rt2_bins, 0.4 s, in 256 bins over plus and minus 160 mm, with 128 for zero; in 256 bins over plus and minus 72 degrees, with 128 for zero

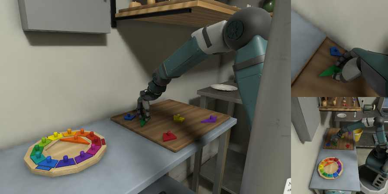R 584 194 32, -1 0 -100, 95 32 -1, 24, tips 15 27 125, 24 66 125, 6 66 125. Base. Camera -216 356 367, 94 -20 -28, -20 -98 1

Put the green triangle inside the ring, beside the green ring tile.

0 128 128 128 128 128 128 232 128 136 128 127 122 129 128 121 128 128 128 128
